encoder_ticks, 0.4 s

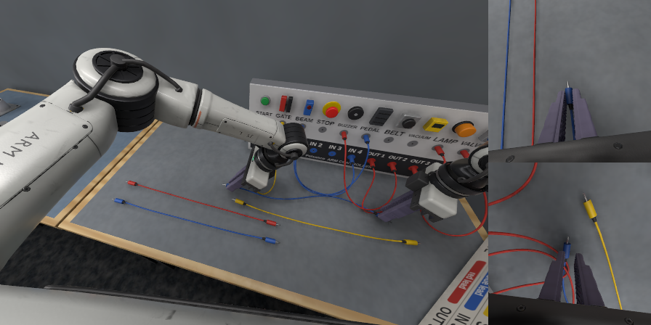R joints 110 78 -126 113 -90 67 -22, 396 -371 38, 6 10 -99, -82 57 0, 17. L joints 96 -5 -118 78 -87 95 -17, 447 76 38, 7 54 -84, 99 -14 -1, 12. Torso joints 380. Base. Head 6 49. Camera 147 8 505, 65 7 -76, 10 -99 0
3304,2933,613,3333,1028,2814,1797,17,3138,1992,702,2939,1053,3128,1851,12,380,0,0,2048,2114,2611

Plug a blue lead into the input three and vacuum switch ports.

3210,2915,658,3314,997,2776,1820,17,3134,1990,700,2932,1051,3127,1847,0,382,0,0,2048,2114,2611
